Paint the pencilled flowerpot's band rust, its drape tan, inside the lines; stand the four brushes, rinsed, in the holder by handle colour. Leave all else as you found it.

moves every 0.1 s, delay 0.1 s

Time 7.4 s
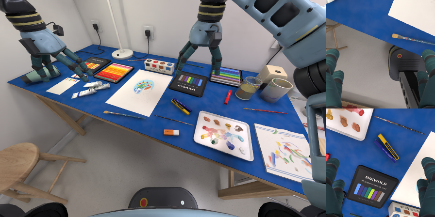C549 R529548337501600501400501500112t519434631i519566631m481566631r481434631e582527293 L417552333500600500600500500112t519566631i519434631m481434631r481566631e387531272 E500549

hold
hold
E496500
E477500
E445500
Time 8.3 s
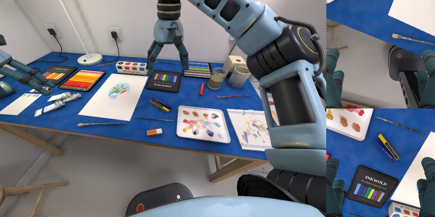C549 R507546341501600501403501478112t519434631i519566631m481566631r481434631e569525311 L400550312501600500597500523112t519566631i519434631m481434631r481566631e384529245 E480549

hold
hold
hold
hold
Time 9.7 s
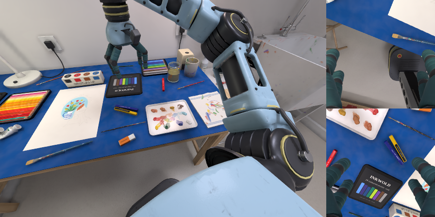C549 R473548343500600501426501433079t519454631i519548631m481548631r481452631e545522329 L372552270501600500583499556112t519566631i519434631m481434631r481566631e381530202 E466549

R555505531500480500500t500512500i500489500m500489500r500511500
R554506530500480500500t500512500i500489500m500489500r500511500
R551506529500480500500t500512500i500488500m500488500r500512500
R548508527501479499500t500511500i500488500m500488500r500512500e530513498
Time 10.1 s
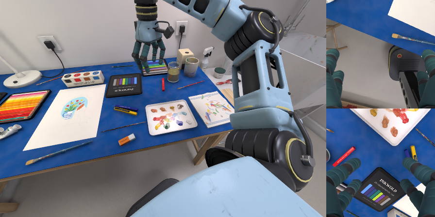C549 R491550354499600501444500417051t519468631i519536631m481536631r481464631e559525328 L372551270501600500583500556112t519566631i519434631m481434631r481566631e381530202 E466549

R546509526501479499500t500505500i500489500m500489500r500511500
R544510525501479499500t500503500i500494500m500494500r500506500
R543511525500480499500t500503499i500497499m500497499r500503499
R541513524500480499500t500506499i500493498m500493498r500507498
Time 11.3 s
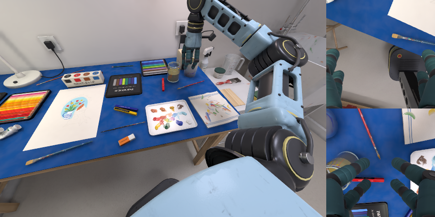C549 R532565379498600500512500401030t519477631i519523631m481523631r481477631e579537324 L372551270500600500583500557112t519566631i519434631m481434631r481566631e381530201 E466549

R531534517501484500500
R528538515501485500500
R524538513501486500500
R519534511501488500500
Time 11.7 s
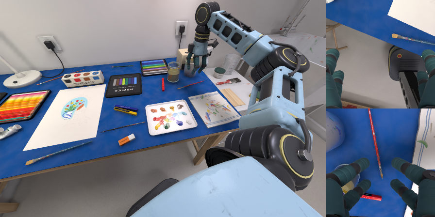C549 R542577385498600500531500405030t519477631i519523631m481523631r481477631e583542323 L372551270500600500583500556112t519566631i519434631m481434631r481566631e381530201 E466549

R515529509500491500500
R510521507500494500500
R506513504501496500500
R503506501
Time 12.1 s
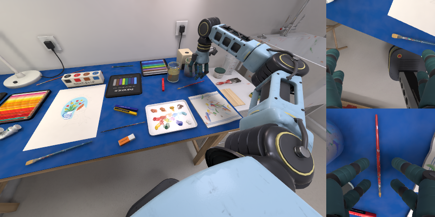C549 R546586388498600499540500409030t519477631i519523631m481523631r481477631e584544322 L372551270500600500583500556112t519566631i519434631m481434631r481566631e381530201 E466549

hold
hold
hold
hold
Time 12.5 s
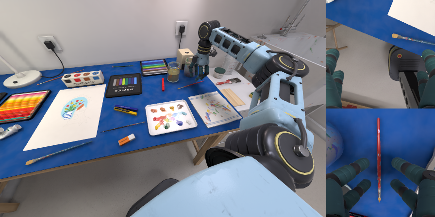C549 R547587389498600500542501409030t519477631i519523631m481523631r481477631e584545322 L372551270500600500583500556112t519566631i519434631m481434631r481566631e381530202 E466549

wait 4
Rt500505500i500495500m500495500r500505500
R500501499499500499500
R500503500t500502500i500498500m500498500r500502500
R500505500t500505499i500493498m500493498r500507498
R500506500t500501500i500499500m500499500r500501500
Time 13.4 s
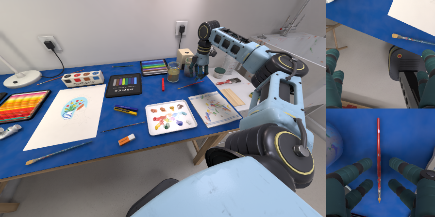C549 R547588389499600499542500409022t519481631i519519631m481519631r481481631e584545323 L372551270500600500583500556112t519566631i519434631m481434631r481566631e381530202 E466549

R500507500t500504499i500494499m500494499r500506499
R501507501t500499501i500501501m500501501r500499501
R501507501
R501506501
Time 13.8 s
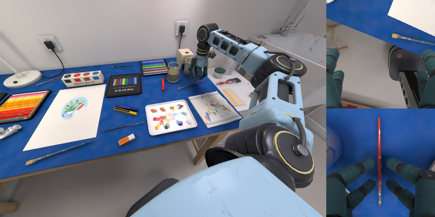C549 R547590389499600499542500409017t519483631i519516630m481516630r481484630e583545323 L372551270500600500583500556112t519566631i519434631m481434631r481566631e381530201 E466549

R500506500
R500506499r500499500
R500506499
R500507499
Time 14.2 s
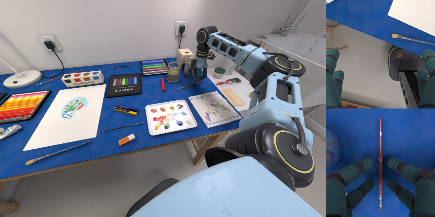C549 R547593389499600499542500409019t519482632i519517631m481517631r481482631e584546323 L372551270500600500583500556112t519566631i519434631m481434631r481566631e381530201 E466549

R500507499
R500506499
R501504499
R501503498
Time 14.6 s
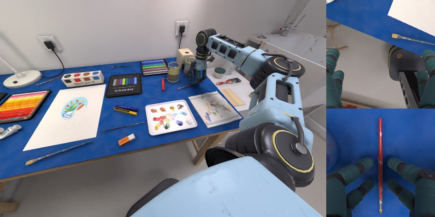C549 R547595390499600499542500409019t519482632i519517631m481517631r481482631e584546323 L372551270500600500583500556112t519566631i519434631m481434631r481566631e381530201 E466549

R501502498
R501502499
R500502499
hold
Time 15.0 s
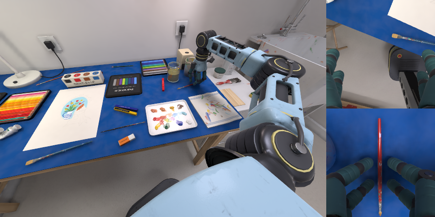C549 R547596389499600499542500409019t519482632i519517631m481517631r481482631e584547322 L372551270500600500583500556112t519566631i519434631m481434631r481566631e381530201 E466549

R499501499
R500501499
R500501499
R500501499e499496500
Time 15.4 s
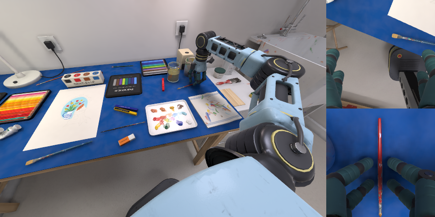C549 R547597389499600499542500409019t519482632i519517631m481517631r481482631e584547322 L372551270500600500583500556112t519566631i519434631m481434631r481566631e381530201 E466549

hold
R500500500
R500500500
hold
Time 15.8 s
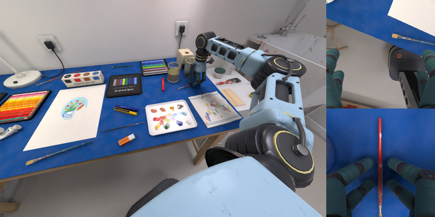C549 R547598390499600499542500409019t519482632i519517631m481517631r481482631e584546322 L372552270500600500583500557112t519566631i519434631m481434631r481566631e381530201 E466549

R500501500
hold
hold
R500500499
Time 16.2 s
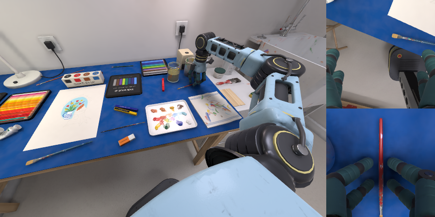C549 R547598390499600499542500409019t519482632i519517631m481517631r481482631e584546323 L372552270500600500583500557112t519566631i519434631m481434631r481566631e381530201 E466549

R500501498
hold
R500501498
hold
R500501499t500500499
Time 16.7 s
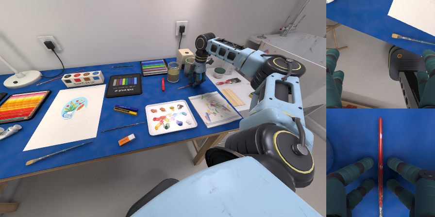C549 R547599390499600500542500409019t519482632i519517631m481517631r481482631e584546322 L372552270500600500583500556112t519566631i519434631m481434631r481566631e381530201 E466549

R500502499
hold
R500499499
Ri500501500m500501500
hold
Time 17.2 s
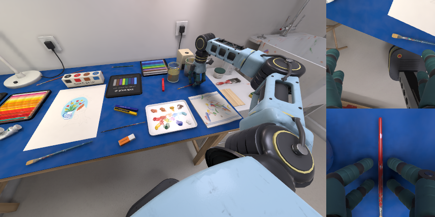C549 R547599390499600500542500409019t519482631i519517631m481517631r481482631e584546323 L372552270500600500583500556112t519566631i519434631m481434631r481566631e381530202 E466549

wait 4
R500500499
hold
hold
Rt500504500i500495500m500495500r500504500
hold
Rt500504500i500495500m500495500r500504500
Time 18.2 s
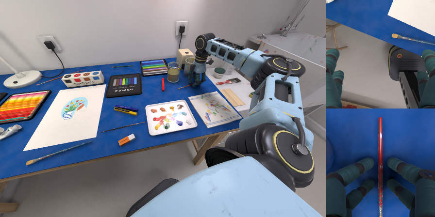C549 R547599390499600499542500409014t519485631i519515631m481515631r481484631e584546323 L372552270500600500583500557112t519566631i519434631m481434631r481566631e381530201 E466549

Rt500504500i500495500m500495500r500504500
Rt500504500i500495500m500495500r500504500
Rt500504500i500495500m500495500r500504500
Rt500504500i500495500m500495500r500504500
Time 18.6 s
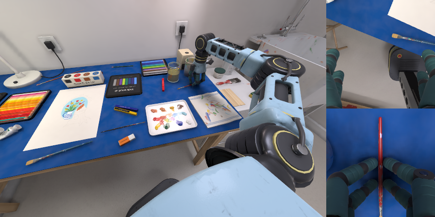C549 R547599390499600499542500409004t519490631i519510631m481510631r481488631e584546323 L372552270500600500583500556112t519566631i519434631m481434631r481566631e381530202 E466549

Rt500504500i500495500m500495500r500504500
Rt500504500i500495500m500495500r500504500
Rt500501500i500497499m500497499r500502499
Rt500503498i500493496m500493496r500507497
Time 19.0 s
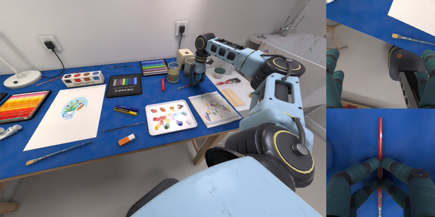C549 R547599390499600499542500409000t519492631i519508632m481508632r481490631e584546323 L372552270500600500583500556112t519566631i519434631m481434631r481566631e381530202 E466549

Rt500504497i500492495m500492495r500508496
Rm500493496
Rt500503499i500494498
Rm500496499
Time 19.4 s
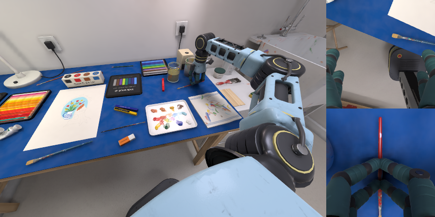C549 R547598390499600500542500409000t519494629i519504629m481504629r481494629e584546323 L372552270500600500583500556112t519566631i519434631m481434631r481566631e381530202 E466549

R501500499
Ri500495498
Rt500503499
Rm500496498r500505498
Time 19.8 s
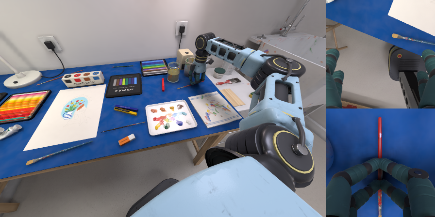C549 R547598390499600500542500409000t519494630i519503630m481504629r481494629e584546323 L372552270500600500583500556112t519566631i519434631m481434631r481566631e381530202 E466549

hold
Rm500495498
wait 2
R500500500t500501499i500499499m500499499r500502499
R500499500t500499501i500503501m500502501r500499501
R500496500t500491501i500511501m500511501r500490501
R500493499t500484501i500518501m500519501r500483501
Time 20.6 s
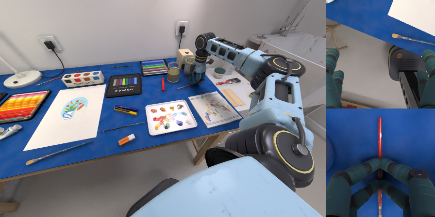C549 R547598390499600499542500409000t519493630i519505630m481505630r481493630e584546323 L372552270500600500583500556112t519566631i519434631m481434631r481566631e381530202 E466549

R501488498i500517501m500519501r500485501
R502485495t500491500m500511500
R504483492i500505500m500504500
R505484488
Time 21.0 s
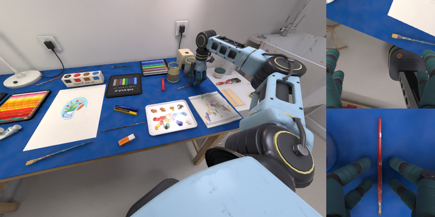C549 R547595389499600500542500409028t519478631i519522631m481523631r481478631e585546322 L372552270500600500583500556112t519566631i519434631m481434631r481566631e381530201 E466549

R506486484
R507489483
R505492486
R504495491
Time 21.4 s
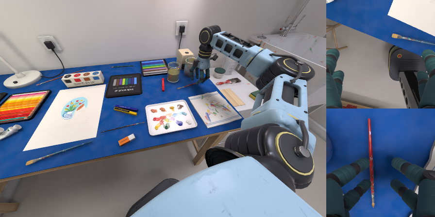C549 R549590384499600500542500409030t519477631i519523631m481523631r481477631e589546319 L372552270500600500583500557112t519566631i519434631m481434631r481566631e381530201 E466549

R502498495
hold
hold
hold
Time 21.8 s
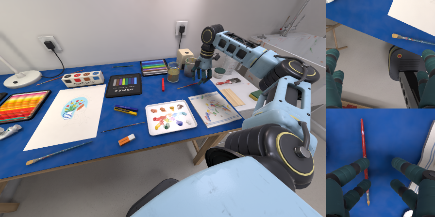C549 R550590383499600499542500409030t519477631i519523631m481523631r481477631e589547318 L372552270500600500583500556112t519566631i519434631m481434631r481566631e381530202 E466549

Rt500498501i500502501m500502501r500498501
Rt500487503i500512503m500513503r500487503
Rt500473503i500528503m500528503r500472503
R500499499t500464500i500536500m500536500r500464500
Rt500473498i500532497m500532498r500468497
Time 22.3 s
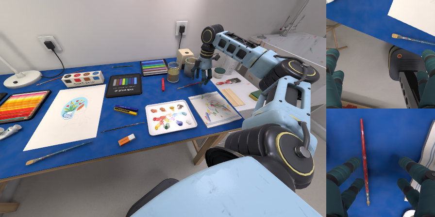C549 R550590383499600499542500409078t519452634i519546635m481546634r481454635e589546318 L372552270500600500583500556112t519566631i519434631m481434631r481566631e381530201 E466549

Rt500482497m500520497
Rt500492498
hold
hold
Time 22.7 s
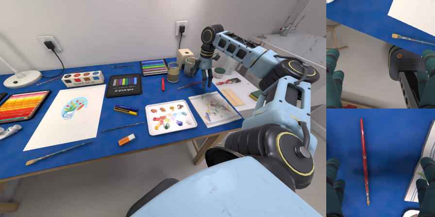C549 R550590383499600499542500409112t519434631i519565631m481565632r481434631e589546318 L372552270500600500583500556112t519566631i519434631m481434631r481566631e381530201 E466549

Rt500512500i500488500m500489500r500512500
Rr500512500
Rt500510499i500489499m500490499r500511499
Rt500509499i500490499m500491499r500510499
Rt500511499i500489498m500490500r500511499
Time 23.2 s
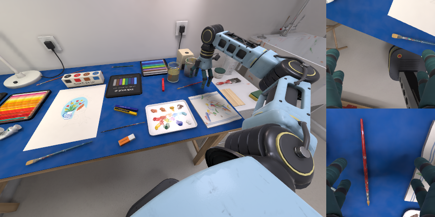C549 R550590383499600499542500409091t519447631i519553631m481554632r481447631e589546318 L372552270500600500583500556112t519566631i519434631m481434631r481566631e381530201 E466549

Rt500512493i500488492m500489496r500512493
Rt500513487i500485486m500489491r500514487
Rt500516483i500484483m500486485r500517483
Rt500513486i500487486m500485483r500513485
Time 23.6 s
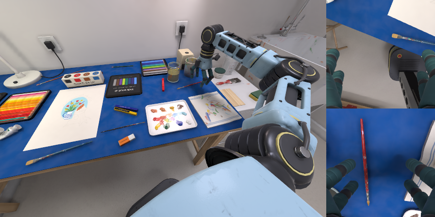C549 R550590383499600499542500409058t519463622i519537622m481541626r481462623e589546318 L372552270500600500583500556112t519566631i519434631m481434631r481566631e381530201 E466549

Rt500509490i500490490m500488487r500510489
Rt500508495i500491495m500491491r500508494
Rt500509498i500491497m500492495r500509497
Rt500503499i500492498m500491497r500509498
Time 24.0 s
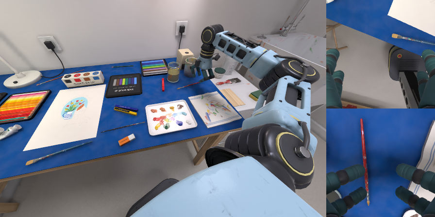C549 R550590383499600499542500409031t519477610i519524610m481526611r481475610e589546318 L372552270500600500583500556112t519566631i519434631m481434631r481566631e381530201 E466549

Rt500505499m500492498r500506499
Rt500503499m500500499r500503499
Rt500505499i500495498m500499498r500504498
Rt500501500i500499500m500498500r500502500
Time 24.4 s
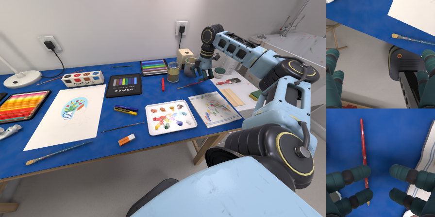C549 R550590383499600499542500409019t519482609i519518609m481520609r481482609e589546318 L372552270500600500583500556112t519566631i519434631m481434631r481566631e381530201 E466549

Rt500501499i500497498m500494498r500504498
Rt500499501i500501501m500498501r500499501
Rm500499501
R499500501
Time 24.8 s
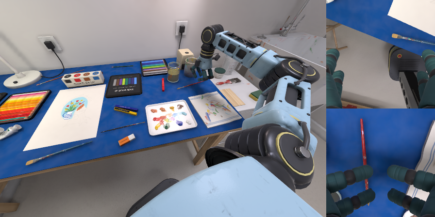C549 R550590383499600499542500409017t519483609i519516608m481517609r481484608e589546318 L372552270500600500583500556112t519566631i519434631m481434631r481566631e381530201 E466549

R498501502i500501501
R497502504
R495503506
R494504508
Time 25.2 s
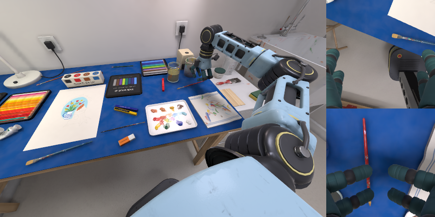C549 R549590384499600499542500409018t519483609i519517609m481517609r481483609e588546319 L372552270500600500583500556112t519566631i519434631m481434631r481566631e381530201 E466549

R493505509
R494505509
R494504508
R496503505
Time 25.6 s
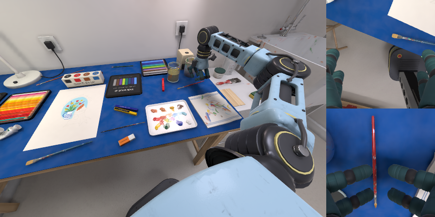C549 R547592388499600499542500409018t519483609i519517609m481517609r481483609e585546322 L372552270500600500583500556112t519566631i519434631m481434631r481566631e381530201 E466549

hold
R499500500
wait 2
R500502499
R500504499
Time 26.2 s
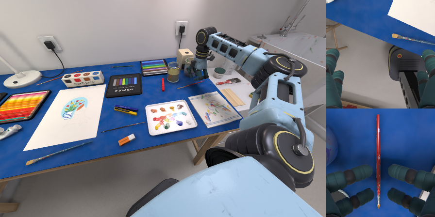C549 R546593388499600499542500409018t519483609i519517609m481517609r481483609e584546322 L372552270500600500583500557112t519566631i519434631m481434631r481566631e381530201 E466549

R500508500
R499511501
R499514500
R499515499
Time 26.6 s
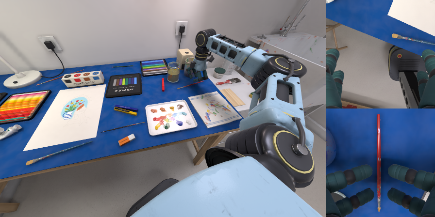C549 R546596389499600499542500409018t519483609i519517609m481517609r481483609e584546323 L372552270500600500583500556112t519566631i519434631m481434631r481566631e381530201 E466549

R500514499
R500513499
R500511499
R499508499
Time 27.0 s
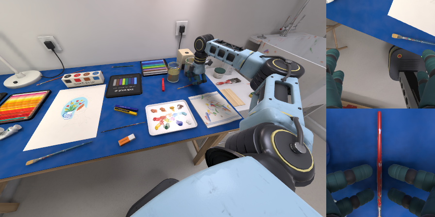C549 R546601389499600499542500409018t519483609i519517609m481517609r481483609e584547322 L372552270500600500583500556112t519566631i519434631m481434631r481566631e381530201 E466549

hold
hold
R500500499
hold
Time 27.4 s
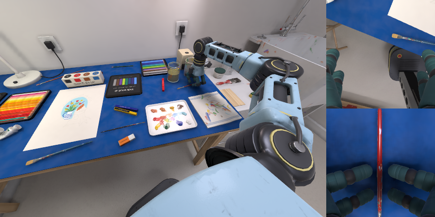C549 R546603389499600499542500409018t519483609i519517609m481517609r481483609e584548322 L372552270500600500583500556112t519566631i519434631m481434631r481566631e381530201 E466549

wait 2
R500500499
hold
R500501499
hold
R500501499
hold
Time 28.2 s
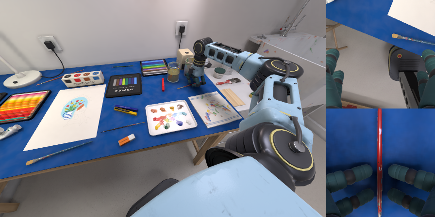C549 R546603389499600499542500409018t519483609i519517609m481517609r481483609e584548322 L372552270500600500583500556112t519566631i519434631m481434631r481566631e381530201 E466549

R500501499
hold
R501501499
hold
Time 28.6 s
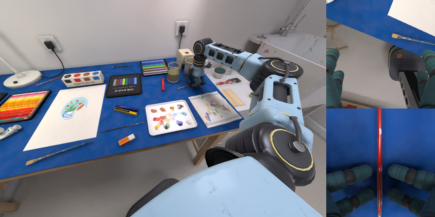C549 R545604389499600499542500409018t519483609i519517609m481517609r481483609e584548322 L372552270500600500583500556112t519566631i519434631m481434631r481566631e381530201 E466549

R500501499
Rt500505500i500495500m500495500r500505500
hold
Rt500505500i500495500m500495500r500505500
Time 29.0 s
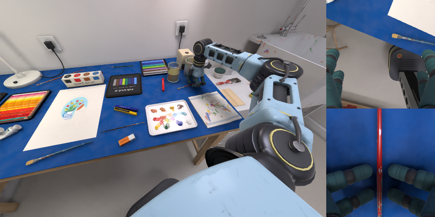C549 R545604389499600499542500409013t519485609i519515609m481515609r481485609e584548323 L372552270500600500583500556112t519566631i519434631m481434631r481566631e381530201 E466549

Rt500505500i500495500m500495500r500505500
Rt500505500i500495500m500495500r500505500
Rt500505500i500495500m500495500r500505500
Rt500505500i500495500m500495500r500505500
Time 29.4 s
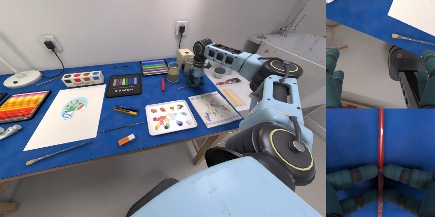C549 R545604389499600499542500409002t519491609i519509609m481509609r481491609e584548322 L372552270500600500583500556112t519566631i519434631m481434631r481566631e381530201 E466549

R501500499t500501498i500498498m500498498r500502498
Rt500502497i500496496m500496496r500503496
hold
Rt500501499m500497497
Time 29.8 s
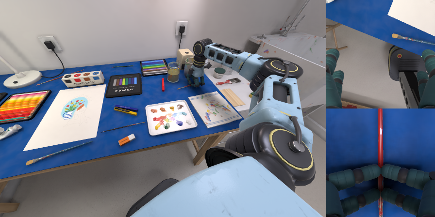C549 R546604389499600500542500409000t519493608i519507608m481507608r481492608e584548323 L372552270500600500583500556112t519566631i519434631m481434631r481566631e381530202 E466549

Ri500498499m500498499r500502499
hold
hold
hold
hold
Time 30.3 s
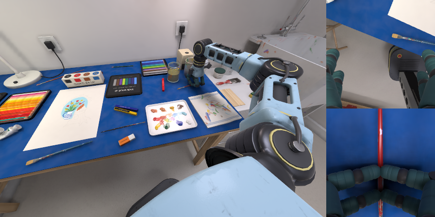C549 R546604389499600500542500409000t519493608i519507608m481507607r481493607e584548323 L372552270500600500583500556112t519566631i519434631m481434631r481566631e381530202 E466549

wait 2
R500499499
R500496498
R500493498
R500490498
R500489498
R500488498
